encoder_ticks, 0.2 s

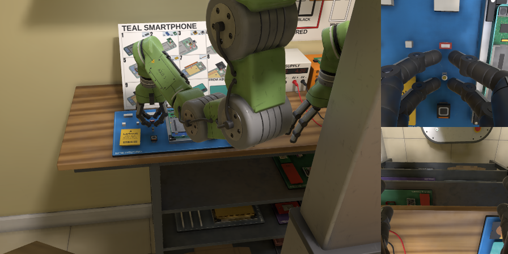R joints -37 -68 78 108 105 164 52, 238 -80 139, 0 0 -100, 0 100 0, 126, tips 18 -74 147, 18 74 147, -18 74 147, -18 -74 147. L joints 20 -14 62 56 43 -117 108, 514 337 44, 17 -1 -99, -4 -100 0, 6, tips 18 11 146, 18 -11 147, -18 -12 147, -18 11 147. Torso joints 716. Camera -478 405 691, 81 -16 -56, -18 -98 2
1630,1279,2931,3278,3246,3919,2640,126,18,-74,147,18,74,147,-18,74,147,-18,-74,147,2274,1894,2748,2687,2535,721,3272,6,18,11,146,18,-11,147,-18,-12,147,-18,11,147,716

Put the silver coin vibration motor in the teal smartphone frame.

1630,1279,2931,3278,3246,3919,2640,126,18,-74,147,18,74,147,-18,74,147,-18,-74,147,2274,1895,2737,2688,2525,737,3263,7,18,12,146,18,-11,146,-18,-12,146,-18,12,146,716
